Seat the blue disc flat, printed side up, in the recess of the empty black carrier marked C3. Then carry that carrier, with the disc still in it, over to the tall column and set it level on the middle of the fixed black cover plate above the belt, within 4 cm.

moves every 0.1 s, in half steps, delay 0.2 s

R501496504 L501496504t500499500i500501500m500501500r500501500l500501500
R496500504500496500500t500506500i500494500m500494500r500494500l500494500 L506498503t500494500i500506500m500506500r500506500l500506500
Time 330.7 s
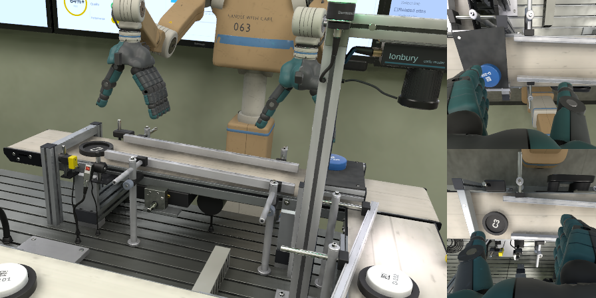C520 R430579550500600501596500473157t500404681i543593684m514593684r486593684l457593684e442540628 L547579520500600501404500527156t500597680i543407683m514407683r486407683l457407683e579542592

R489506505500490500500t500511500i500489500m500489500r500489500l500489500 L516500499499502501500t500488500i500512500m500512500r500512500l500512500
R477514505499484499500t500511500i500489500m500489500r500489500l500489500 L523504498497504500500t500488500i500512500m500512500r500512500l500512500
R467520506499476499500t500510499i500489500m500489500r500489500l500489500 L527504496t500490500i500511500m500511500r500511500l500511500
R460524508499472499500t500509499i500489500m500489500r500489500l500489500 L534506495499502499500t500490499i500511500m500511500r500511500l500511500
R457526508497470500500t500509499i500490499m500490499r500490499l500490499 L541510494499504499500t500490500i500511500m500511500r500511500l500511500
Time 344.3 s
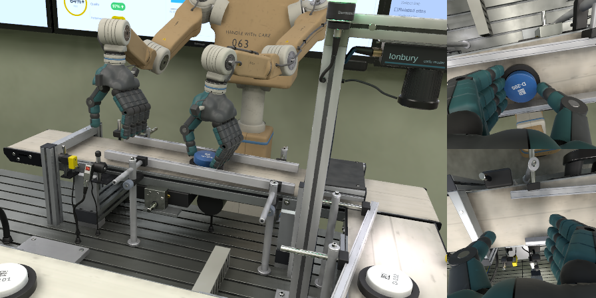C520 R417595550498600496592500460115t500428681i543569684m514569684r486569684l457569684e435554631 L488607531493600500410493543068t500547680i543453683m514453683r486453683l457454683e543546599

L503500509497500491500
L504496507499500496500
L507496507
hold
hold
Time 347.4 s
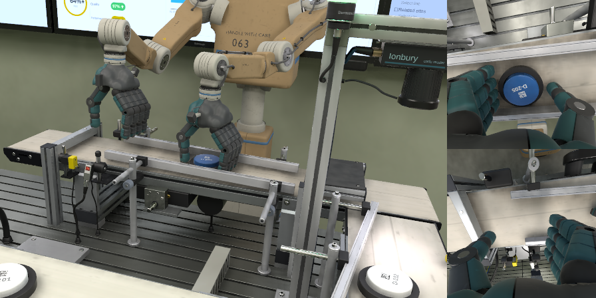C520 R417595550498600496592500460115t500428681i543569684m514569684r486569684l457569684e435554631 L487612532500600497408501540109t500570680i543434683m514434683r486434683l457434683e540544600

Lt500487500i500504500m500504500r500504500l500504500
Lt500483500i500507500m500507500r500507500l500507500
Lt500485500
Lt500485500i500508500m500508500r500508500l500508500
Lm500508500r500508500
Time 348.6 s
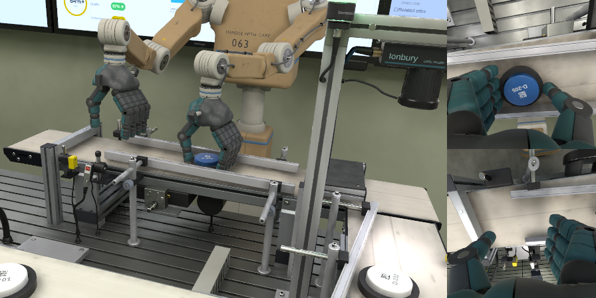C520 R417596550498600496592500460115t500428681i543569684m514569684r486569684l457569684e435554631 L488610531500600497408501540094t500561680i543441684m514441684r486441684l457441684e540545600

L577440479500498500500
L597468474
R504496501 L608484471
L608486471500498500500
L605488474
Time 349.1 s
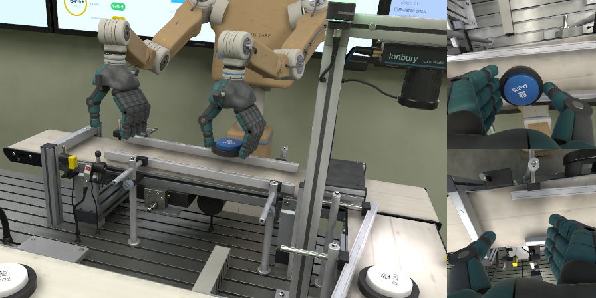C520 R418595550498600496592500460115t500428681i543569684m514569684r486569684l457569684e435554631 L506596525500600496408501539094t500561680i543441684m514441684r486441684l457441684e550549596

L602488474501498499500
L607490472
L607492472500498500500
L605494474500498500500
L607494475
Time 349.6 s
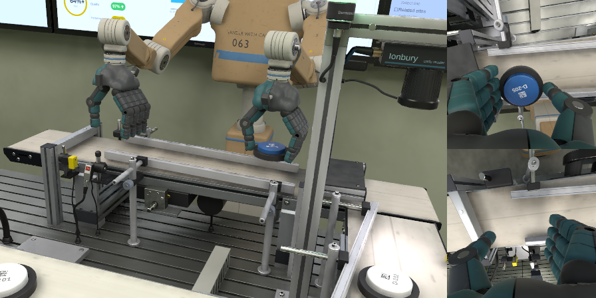C520 R417595550498600496592500460115t500428681i543569684m514569684r486569684l457569684e435554631 L534595517500600496407501537094t500561680i543441684m514441684r486441684l457441684e568553591

L607494475
L604496475
L599498476
L588502479
L557512487
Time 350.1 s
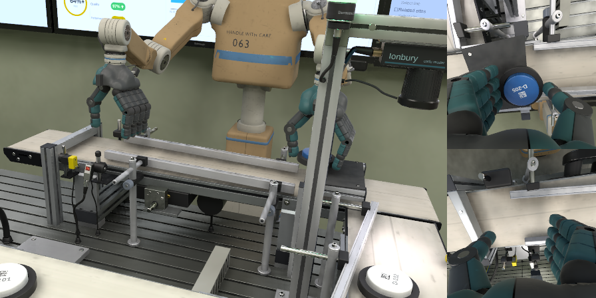C520 R418595550498600496592500460115t500428681i543569684m514569684r486569684l457569684e435554631 L566595508499600497407501537094t500561680i543441684m514441684r486441684l457441684e590551588

L527520496
L506514503
hold
hold
L500502506500500497500
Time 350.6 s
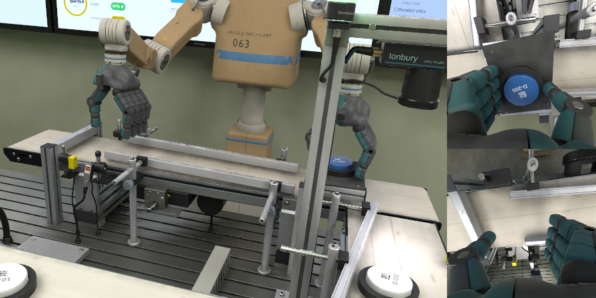C520 R418595550498600496592500460115t500428681i543569684m514569684r486569684l457569684e435554631 L574598505499600497407501537094t500561680i543441683m514441683r486441683l457441683e594550587

hold
hold
L498502507499500499500t500489500i500505500m500505500r500505500l500505500
L498500507t500496500i500502500m500502500r500502500l500502500
Lt500501500i500499500m500499500r500499500l500499500
L498498507t500501500i500499500m500499500r500499500l500499500
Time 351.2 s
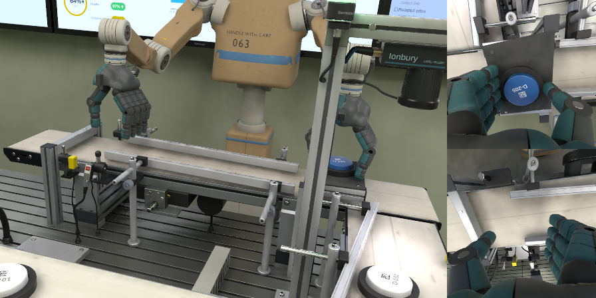C520 R418595550498600496592500460115t500428681i543569684m514569684r486569684l457569684e435554631 L574598505499600497407500537094t500561680i543441683m514441683r486441683l457441683e594550587

L498496507t500502500i500498500m500498500r500498500l500498500
L498492507t500502500i500497500m500497500r500497500l500497500
L498480507t500507500i500494500m500494500r500494500l500495500
L501468504t500512500i500490500m500489500r500489500l500490500
L514452500m500492500r500491500
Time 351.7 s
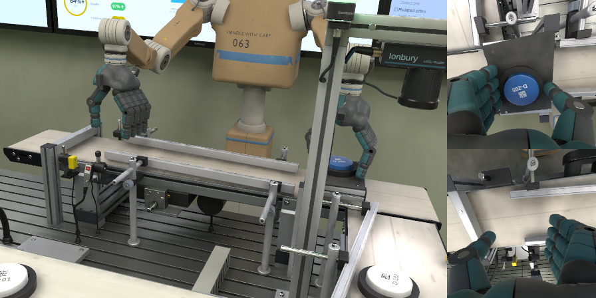C520 R418595550498600496592500460115t500428681i543569684m514569684r486569684l457569684e435554631 L574598505500600497407501537099t500563680i543439683m514439683r486439683l457439683e594550587

L533442496499498501500t500507500m500495500r500495500
L561450488497496503500
L581470483497496503500
L585478482497498503500
L578478483496498501500
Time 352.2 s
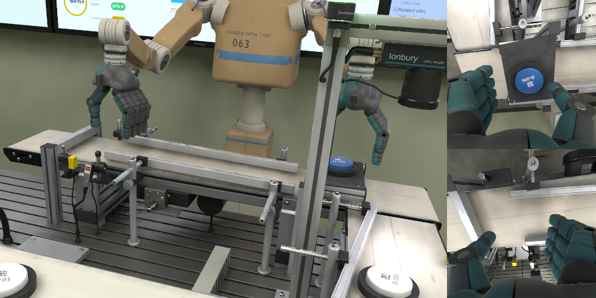C520 R418595550498600496592500460115t500428681i543569684m514569684r486569684l457569684e435554631 L582587504500600495407501536119t500574680i543429684m514429684r486429684l457429684e599545585

L560482490
L535486496497498500500
L516490502
hold
hold
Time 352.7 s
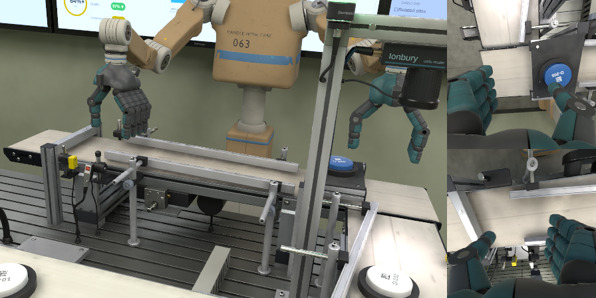C520 R418595550498600496592500460115t500428681i543569684m514569684r486569684l457569684e435554631 L600583498498600494406500534119t500574680i543429684m514429684r486429684l457429684e608537584

hold
hold
hold
hold
hold
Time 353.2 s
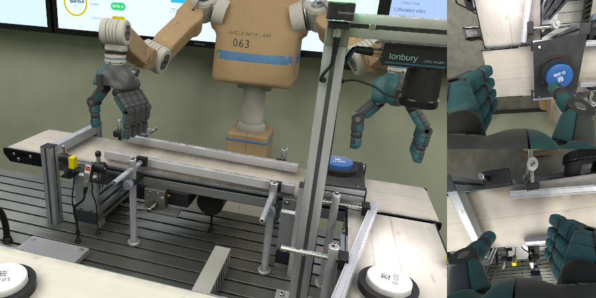C520 R418595550498600496592500460115t500428681i543569684m514569684r486569684l457569684e435554631 L601583498498600493406501534119t500574680i543429684m514429684r486429684l457429684e608537584

hold
hold
hold
hold
hold
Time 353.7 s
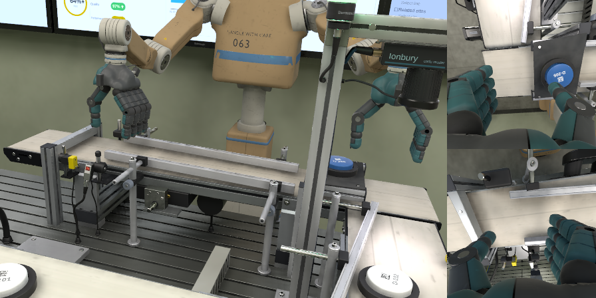C520 R418595550498600496592500460115t500428681i543569684m514569684r486569684l457569684e435554631 L601583498498600493406501534119t500574680i543429684m514429684r486429684l457429684e608537584

done
